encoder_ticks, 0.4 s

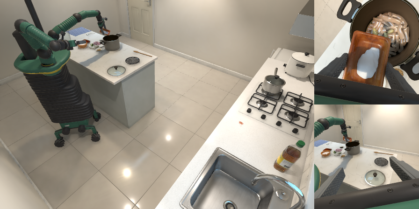R joints 104 24 61 101 46 95 54, 393 -309 1417, 40 86 -32, 92 -35 19, 110. L joints 32 65 -33 43 26 60 109, 534 686 1132, 13 30 -94, -30 -90 -33, 88. Torso joints 805. Base. Camera 744 -1849 2054, 14 72 -68, 98 -19 0
3232,2318,2737,3193,2574,3124,2666,110,2407,2784,1669,2532,2341,2728,3290,88,805,0,0,2048

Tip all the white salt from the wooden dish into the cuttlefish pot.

3232,2318,2737,3193,2574,3124,2666,110,2407,2783,1669,2533,2341,2728,3290,75,805,0,0,2048
